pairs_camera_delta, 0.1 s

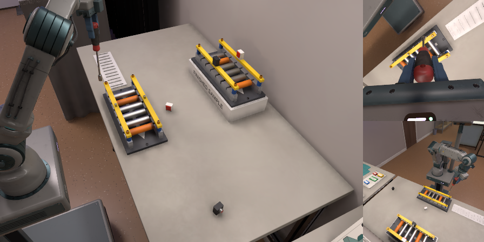R -315 -316 1038, 0 81 58, 16 -58 80, 31. Base. Camera 843, 1 -69 -72

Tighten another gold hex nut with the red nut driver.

position x=-13 y=-17 z=+28 rotation rx=-0.3 ry=-19.5 rz=-20.1 grip=-10 | base forward=+0 left=+0 turn_left=+0.0
